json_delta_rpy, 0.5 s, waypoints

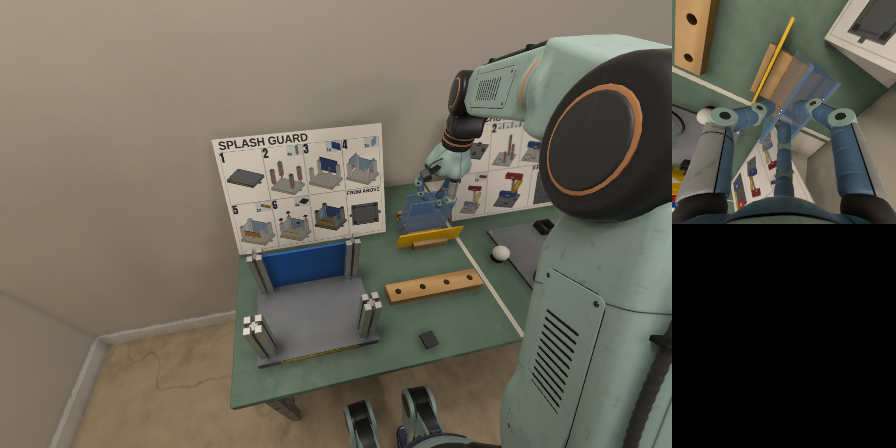R 476 -150 143, 0 0 -100, 100 -1 0, 25, tips 0 -20 147, 17 10 146, -18 11 146. Base. Head -12 48. Camera 61 194 574, 65 -14 -74, -21 -98 0

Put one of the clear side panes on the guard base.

{"arm": {"position": {"x": -1.7, "y": 0.1, "z": -11.7}, "rotation": {"roll": 0.0, "pitch": 0.0, "yaw": 0.5}, "thumb": {"thumb_x": 0.0, "thumb_y": -0.4, "thumb_z": 0.0}, "index": {"index_x": -0.3, "index_y": -0.5, "index_z": 0.0}, "middle": {"middle_x": 0.7, "middle_y": 0.3, "middle_z": 0.1}}, "head": {"pan": 0.2, "tilt": 0.0}}
